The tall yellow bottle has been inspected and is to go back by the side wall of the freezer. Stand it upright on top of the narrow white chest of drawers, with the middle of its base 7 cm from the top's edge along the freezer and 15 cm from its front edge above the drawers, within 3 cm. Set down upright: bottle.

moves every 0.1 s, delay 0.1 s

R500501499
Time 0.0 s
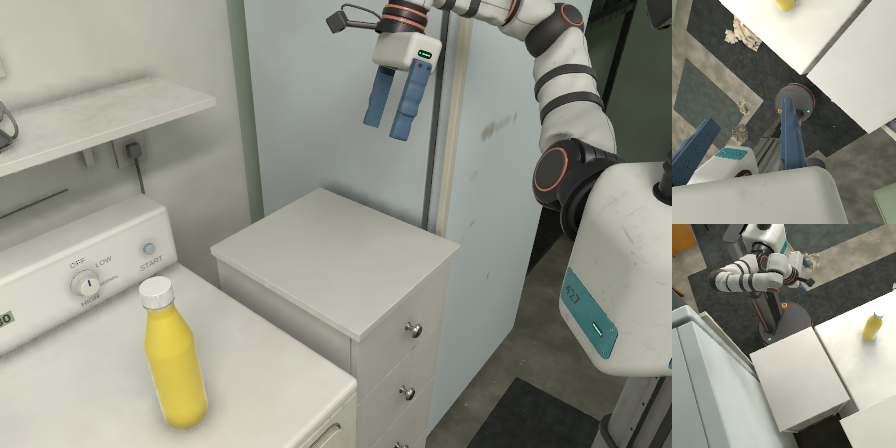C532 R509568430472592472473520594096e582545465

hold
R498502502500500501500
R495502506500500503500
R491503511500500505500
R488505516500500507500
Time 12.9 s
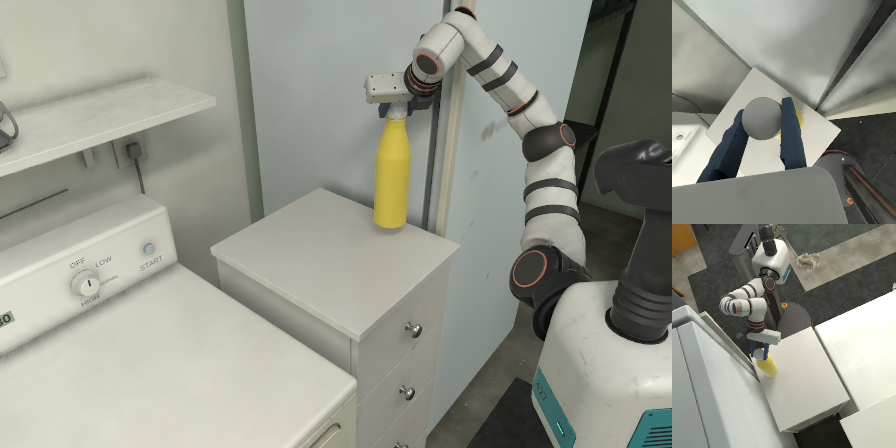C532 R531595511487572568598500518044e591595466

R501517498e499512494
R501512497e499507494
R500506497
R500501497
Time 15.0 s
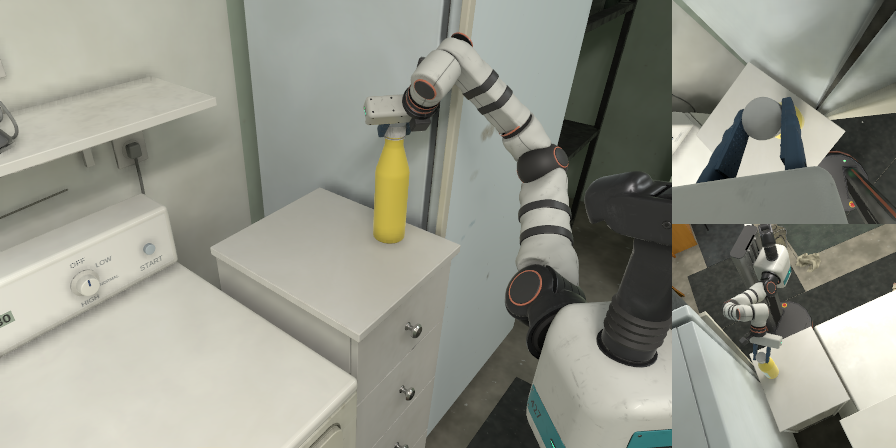C532 R531603511487572568598500518044e591604467

hold
R502501498500500500540
R503501498500500500540
R503501498500500500540
R503501499500500500534
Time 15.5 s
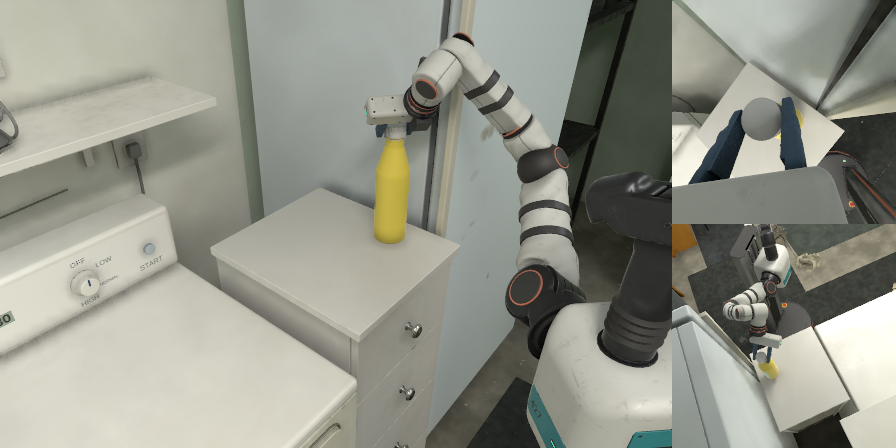C532 R532603510487572568598500518076e591605467

R502498496
R501494491501500500500
R502487484502499500500
R503481478503498500500
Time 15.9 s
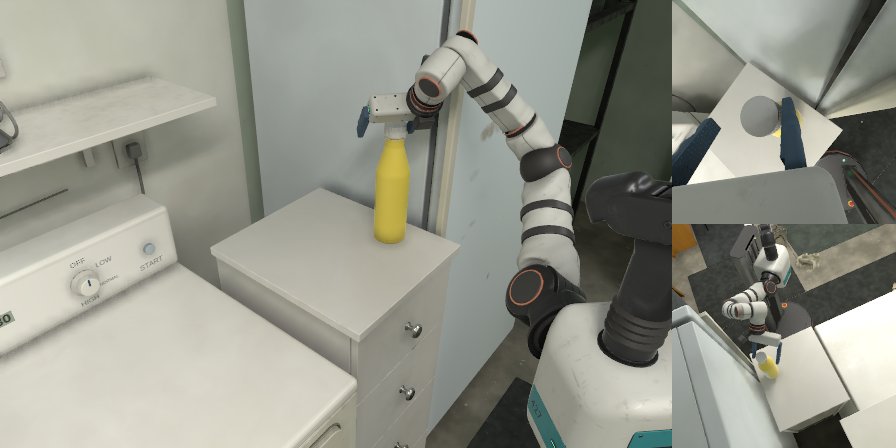C532 R533600508487571569598500519096e593601464

R504476472505496501500
R504474469506494502500
R504475471506494502500
R503479475505494501500
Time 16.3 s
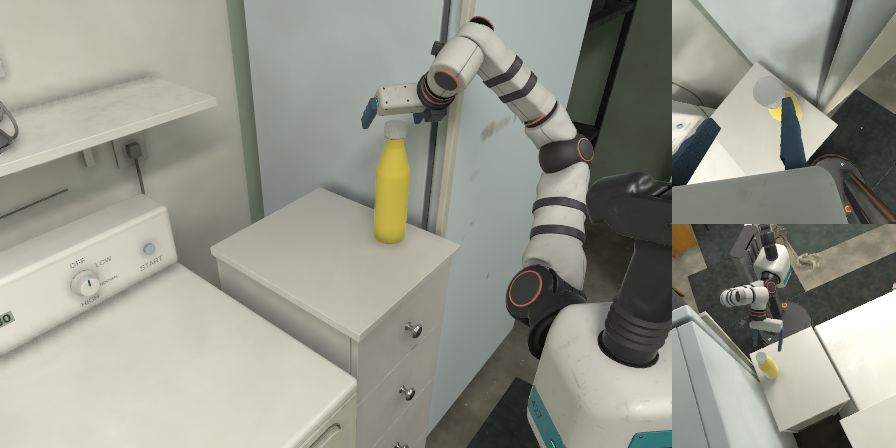C532 R535589496481566573597500525096e599593456

R501487482503495501500
R500493489502497501500
R499498495501498500500
R499500498
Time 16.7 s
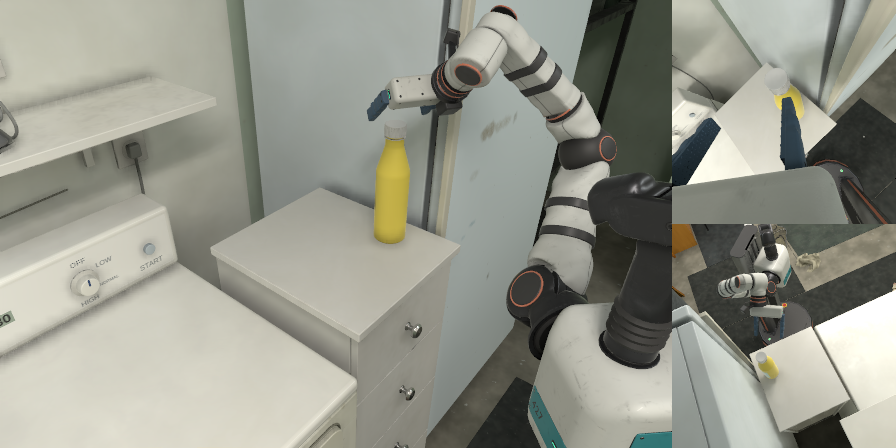C532 R536583490475562575595500531096e602590452

hold
hold
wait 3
R499501500
hold
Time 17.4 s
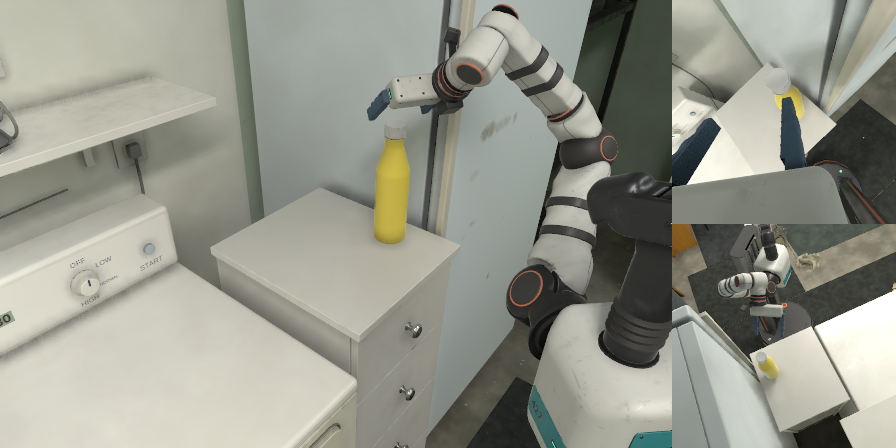C532 R536583490475562574595500532096e601590452

hold
hold
hold
hold
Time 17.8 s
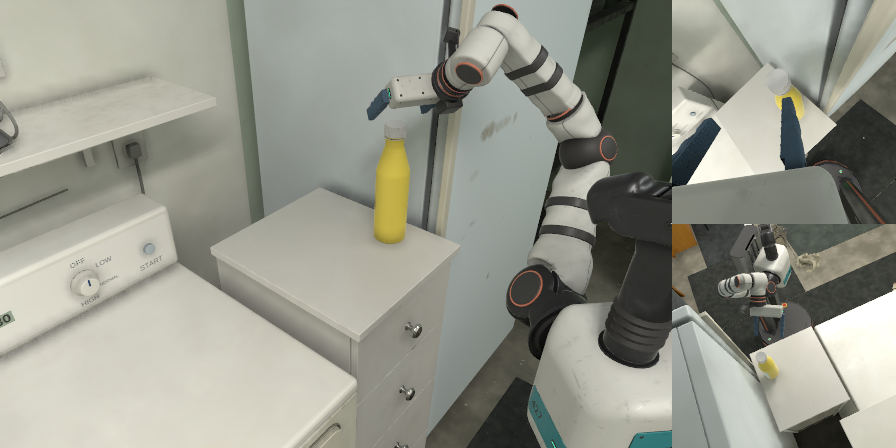C532 R536583490475562574595500532096e601590452

hold
hold
hold
hold
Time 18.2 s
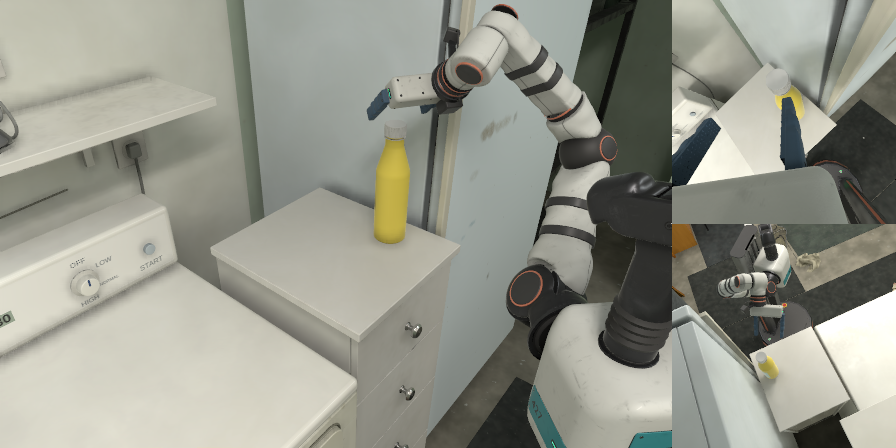C532 R536583490475562574595500532096e601590452

done
